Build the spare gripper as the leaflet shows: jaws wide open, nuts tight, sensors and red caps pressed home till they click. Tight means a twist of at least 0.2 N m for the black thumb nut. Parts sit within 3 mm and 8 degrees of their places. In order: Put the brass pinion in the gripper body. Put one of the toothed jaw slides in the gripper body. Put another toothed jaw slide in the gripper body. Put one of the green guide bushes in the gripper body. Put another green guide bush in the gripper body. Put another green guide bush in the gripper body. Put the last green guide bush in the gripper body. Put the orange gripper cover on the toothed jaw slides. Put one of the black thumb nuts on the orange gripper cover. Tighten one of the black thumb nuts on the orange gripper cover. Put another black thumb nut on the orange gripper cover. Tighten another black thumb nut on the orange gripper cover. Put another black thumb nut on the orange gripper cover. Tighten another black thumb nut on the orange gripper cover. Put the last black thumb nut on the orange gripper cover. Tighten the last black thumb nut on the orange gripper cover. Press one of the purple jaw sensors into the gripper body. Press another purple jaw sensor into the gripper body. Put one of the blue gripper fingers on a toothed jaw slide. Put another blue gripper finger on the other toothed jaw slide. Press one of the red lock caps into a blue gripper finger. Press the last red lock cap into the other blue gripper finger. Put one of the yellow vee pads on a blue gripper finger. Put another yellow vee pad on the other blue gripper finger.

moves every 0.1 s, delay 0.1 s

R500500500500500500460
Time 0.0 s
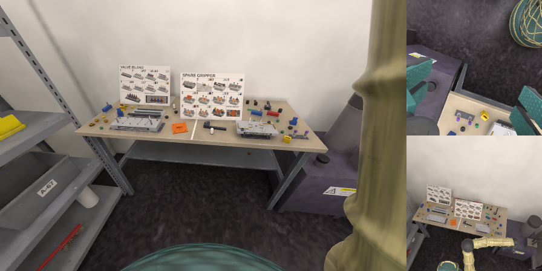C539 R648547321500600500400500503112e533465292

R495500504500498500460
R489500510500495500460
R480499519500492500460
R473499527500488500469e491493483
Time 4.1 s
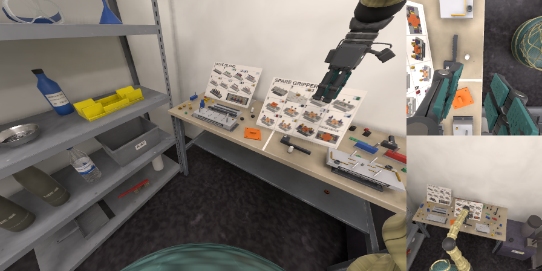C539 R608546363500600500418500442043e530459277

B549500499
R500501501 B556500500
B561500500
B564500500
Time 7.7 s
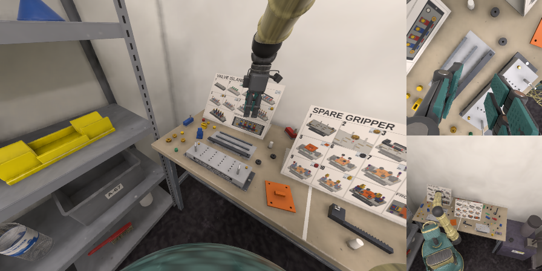C539 R547568375500600500479500402043e527457270

R452517509500483501500e507503514
R452517509501484501500e507504517
R451517509501484500500e510505520
R452517509500483501500e503507521
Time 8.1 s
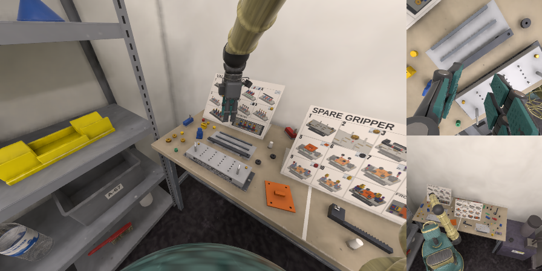C539 R525576380500600500504500400043e531458276

R452518509500483501500e497510522
R451518509500483501500e504511526
R451517509500483501500e503512527
R453517509500483501500
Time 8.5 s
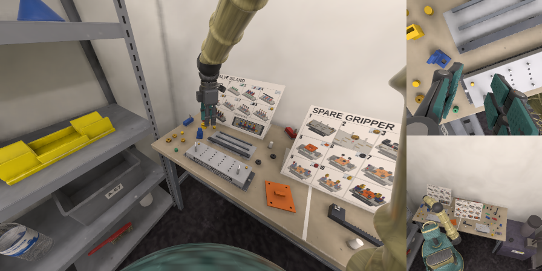C539 R504584384501600500530500405043e531462286

R451517508500484501500e495515527
R450517508501484501500e498517530
R453517509501483501500
R453517509500483500500
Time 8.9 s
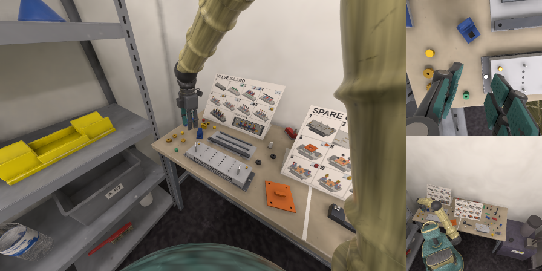C539 R482591388500600500553500415043e529469298

R452517509500484500500
R455517508500485501500e491523528
R462514507500486501500e497522527
R474510506501490501500e495516517
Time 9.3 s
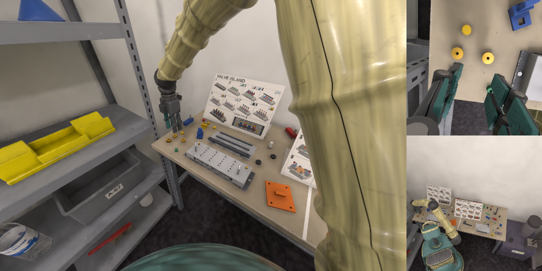C539 R462599392501600499573499431043e523479310

R482506503501494501500
R491502501
hold
hold
